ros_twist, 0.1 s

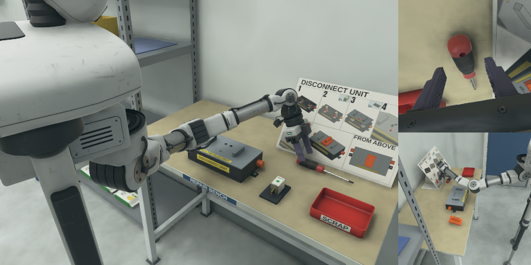R 915 4 51, 12 -45 -89, 96 27 0, 56. Base. Camera 100 -541 649, 47 74 -48, 83 -55 -3

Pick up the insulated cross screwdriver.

twist: {linear: {x: -0.003, y: -0.001, z: -0.079}, angular: {x: -0.11, y: -0.02, z: -0.04}}
gripper: {position: 0.056}
cmd_vel: {linear: {x: 0.000, y: 0.000}, angular: {z: 0.00}}
